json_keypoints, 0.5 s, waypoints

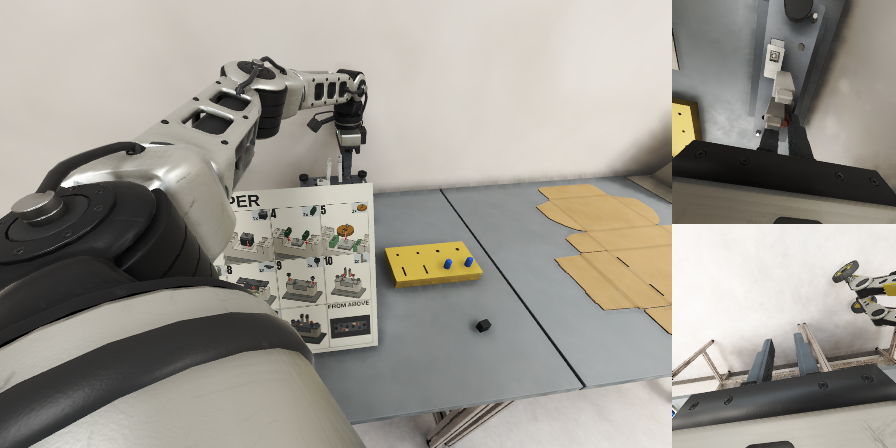R 460 -421 232, 0 0 -100, -88 48 0, 28. L 507 556 135, 0 0 -100, 52 85 0, 13. Base. Head 52 41. Camera 91 66 503, 46 59 -66, 79 -61 0
{"right": {"points": [460.3, -421.3, 352.0, 481.3, -432.7, 232.0, 439.0, -409.6, 232.1]}, "left": {"points": [507.4, 555.4, 254.6, 516.0, 569.8, 134.6, 498.7, 541.7, 134.5]}, "base": [0.0, 0.0, 0.000], "head": [0.910, 0.722]}

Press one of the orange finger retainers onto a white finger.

{"right": {"points": [460.4, -421.2, 352.0, 481.4, -432.7, 231.9, 439.1, -409.5, 232.0]}, "left": {"points": [507.1, 555.4, 236.9, 512.3, 564.4, 116.9, 501.7, 547.2, 116.9]}, "head": [0.908, 0.722]}
